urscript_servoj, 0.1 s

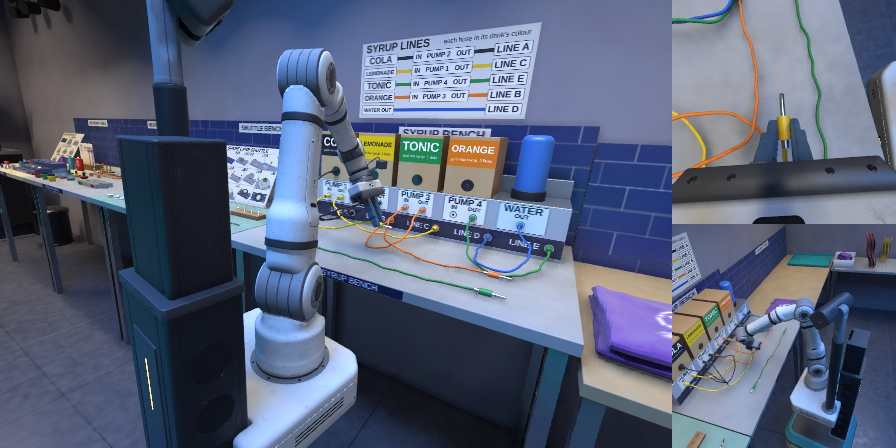R joints -24 5 114 -29 75 123, 445 60 104, 2 -50 -87, -100 -4 0, 14. Torso joints 331. Base. Camera -331 -458 348, 72 64 -27, 67 -74 4
servoj([-0.4223, 0.0951, 1.9864, -0.4982, 1.3041, 2.1504])
rq_move(222)
set_torso([0.331])
set_base([0.000, 0.000, 0.0000])

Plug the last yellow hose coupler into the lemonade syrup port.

servoj([-0.4554, 0.1005, 1.9408, -0.5261, 1.2814, 2.0233])
rq_move(255)
set_base([0.000, 0.000, 0.0003])
